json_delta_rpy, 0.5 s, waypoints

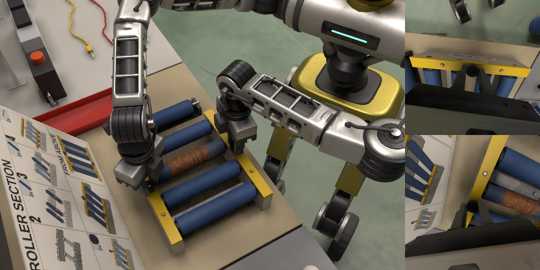R 521 -242 91, 0 0 -100, -100 -8 0, 26. L 328 -135 90, 0 0 -100, 58 81 0, 27. Camera 803 134 842, -48 -37 -79, -55 83 -5

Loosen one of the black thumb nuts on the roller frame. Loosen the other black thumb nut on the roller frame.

{"right": {"position": {"x": 0.3, "y": -0.4, "z": -0.9}, "rotation": {"roll": 0.0, "pitch": 0.0, "yaw": 67.9}, "grip": 0.17}, "left": {"position": {"x": -0.3, "y": -0.5, "z": 0.1}, "rotation": {"roll": 0.0, "pitch": 0.0, "yaw": 67.7}, "grip": 0.17}}
